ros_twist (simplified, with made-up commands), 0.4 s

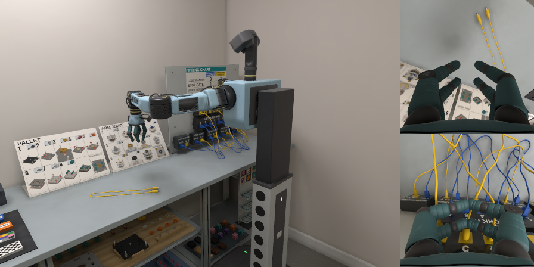R 572 -392 269, -8 0 -100, -8 100 0, 0, tips 19 -3 109, 19 6 110, -19 6 110, -19 -6 110. L 434 453 252, 1 0 -100, -42 91 0, 24, tips 18 20 131, 19 -20 131, -19 -20 131, -19 20 131. Base. Camera -787 1135 626, 71 -66 -25, -68 -73 -2

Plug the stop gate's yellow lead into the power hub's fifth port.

right_twist: {linear: {x: -0.017, y: -0.001, z: -0.001}, angular: {x: 0.00, y: 0.01, z: 0.00}}
right_gripper: {position: 0.000}
right_thumb: {thumb_x: 0.000, thumb_y: -0.010, thumb_z: 0.010}
right_index: {index_x: 0.000, index_y: 0.019, index_z: 0.017}
right_middle: {middle_x: 0.000, middle_y: 0.018, middle_z: 0.017}
right_ring: {ring_x: 0.000, ring_y: -0.019, ring_z: 0.017}
left_twist: {linear: {x: 0.002, y: -0.001, z: -0.001}, angular: {x: 0.00, y: 0.00, z: 0.00}}
left_gripper: {position: 0.025}
left_thumb: {thumb_x: 0.000, thumb_y: 0.000, thumb_z: 0.000}
left_index: {index_x: 0.000, index_y: 0.000, index_z: 0.000}
left_middle: {middle_x: 0.000, middle_y: 0.000, middle_z: 0.000}
left_ring: {ring_x: 0.000, ring_y: 0.000, ring_z: 0.000}
cmd_vel: {linear: {x: 0.000, y: 0.000}, angular: {z: 0.001}}
